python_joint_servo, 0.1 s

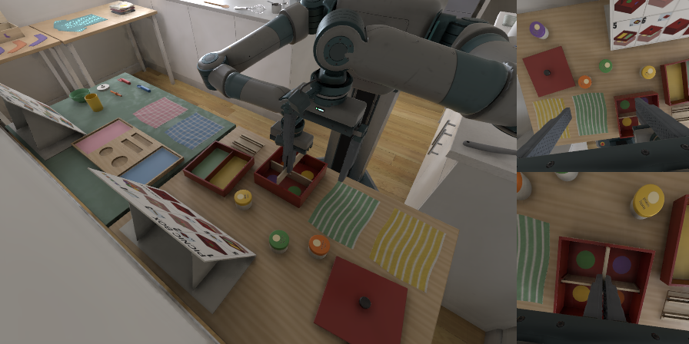R joints 76 24 -86 114 -103 94 -91, 501 -52 81, -1 -1 -100, 1 -100 1, 4. L joints 98 23 -79 88 -83 104 -114, 638 90 315, 0 0 -100, 0 -100 0, 128. Torso joints 670. Base. Camera 1022 235 722, -52 -42 -75, -61 79 -3
right.servo_j([1.319, 0.422, -1.498, 1.997, -1.792, 1.645, -1.588])
right.gripper.move(0.004)
left.servo_j([1.714, 0.396, -1.382, 1.528, -1.449, 1.819, -1.982])
left.gripper.move(0.128)
torso.move(0.670)
base.move(0.000, 0.000, 0.000)

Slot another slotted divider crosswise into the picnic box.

right.servo_j([1.310, 0.423, -1.504, 1.994, -1.803, 1.639, -1.591])
right.gripper.move(0.001)
